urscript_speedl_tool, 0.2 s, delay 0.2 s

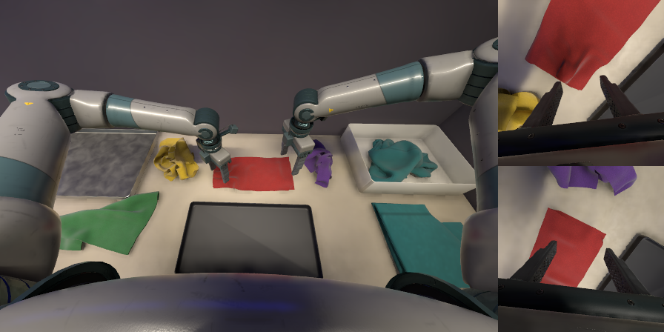R 158 565 406, 0 100 0, 31 0 -95, 91. L -118 605 379, 0 100 0, 69 0 -72, 72. Base. Camera 685, 0 83 56, 100 0 0

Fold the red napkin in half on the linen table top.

speedl(in_tool([0.012, -0.007, 0.016, -0.01, 0.00, 0.29]), a=5) # right
rq_move(69) # right
speedl(in_tool([0.020, -0.022, -0.020, 0.03, 0.02, 0.71]), a=5) # left
rq_move(100) # left
set_base([0.000, 0.000, 0.00])
